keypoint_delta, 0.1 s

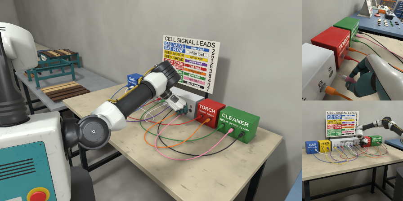R 189 524 986, 37 87 33, 68 0 -74, 3, tips 17 34 124, 16 59 125, 6 45 63, -10 43 56, -22 41 51. Base. Camera 587, 0 42 91, 100 -1 0

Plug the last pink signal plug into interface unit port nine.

R507506506504500498498501505t500513496i502487496m500500500r500500500l501500500 B500500500
